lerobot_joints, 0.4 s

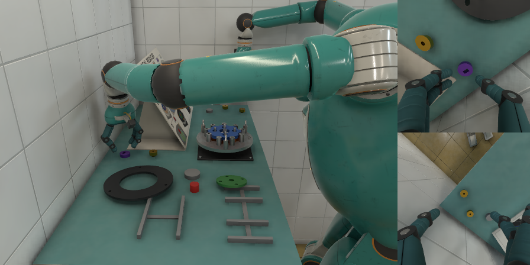R joints 88 86 -78 98 99 -81 -41, 472 -387 129, 0 0 -100, 31 95 0, 118, tips 0 -54 145, 12 105 127, -12 58 146. L joints 86 38 -68 52 -94 72 92, 654 159 37, 14 -16 -98, 48 87 -7, 42, tips 0 30 146, 12 -28 146, -12 -29 147. Torso joints 463. Base. Camera 41 829 452, 43 -81 -39, -89 -46 0
{"right_j1.pos": 88.2, "right_j2.pos": 86.4, "right_j3.pos": -77.6, "right_j4.pos": 98.0, "right_j5.pos": 99.3, "right_j6.pos": -80.6, "right_j7.pos": -40.8, "right_grip.pos": 94, "right_thumb_x.pos": 0.0, "right_thumb_y.pos": -53.5, "right_thumb_z.pos": 144.9, "right_index_x.pos": 11.5, "right_index_y.pos": 105.4, "right_index_z.pos": 126.5, "right_middle_x.pos": -11.5, "right_middle_y.pos": 58.1, "right_middle_z.pos": 146.4, "left_j1.pos": 86.5, "left_j2.pos": 38.2, "left_j3.pos": -68.1, "left_j4.pos": 52.4, "left_j5.pos": -93.7, "left_j6.pos": 72.4, "left_j7.pos": 92.3, "left_grip.pos": 33, "left_thumb_x.pos": 0.0, "left_thumb_y.pos": 30.4, "left_thumb_z.pos": 146.0, "left_index_x.pos": 11.5, "left_index_y.pos": -28.3, "left_index_z.pos": 146.1, "left_middle_x.pos": -11.5, "left_middle_y.pos": -29.4, "left_middle_z.pos": 147.0, "t1.pos": 463.4, "forward.pos": 0.0, "left.pos": 0.0, "turn_left.pos": 0.0}

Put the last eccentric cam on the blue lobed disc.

{"right_j1.pos": 88.4, "right_j2.pos": 86.1, "right_j3.pos": -78.6, "right_j4.pos": 98.1, "right_j5.pos": 98.9, "right_j6.pos": -79.7, "right_j7.pos": -40.5, "right_grip.pos": 94, "right_thumb_x.pos": 0.0, "right_thumb_y.pos": -52.9, "right_thumb_z.pos": 144.9, "right_index_x.pos": 11.5, "right_index_y.pos": 105.8, "right_index_z.pos": 126.1, "right_middle_x.pos": -11.5, "right_middle_y.pos": 57.7, "right_middle_z.pos": 146.5, "left_j1.pos": 86.5, "left_j2.pos": 38.3, "left_j3.pos": -68.1, "left_j4.pos": 52.7, "left_j5.pos": -93.8, "left_j6.pos": 72.3, "left_j7.pos": 92.3, "left_grip.pos": 34, "left_thumb_x.pos": 0.0, "left_thumb_y.pos": 30.4, "left_thumb_z.pos": 146.1, "left_index_x.pos": 11.5, "left_index_y.pos": -28.7, "left_index_z.pos": 146.2, "left_middle_x.pos": -11.5, "left_middle_y.pos": -29.3, "left_middle_z.pos": 147.1, "t1.pos": 462.8, "forward.pos": -0.1, "left.pos": 0.2, "turn_left.pos": 0.0}
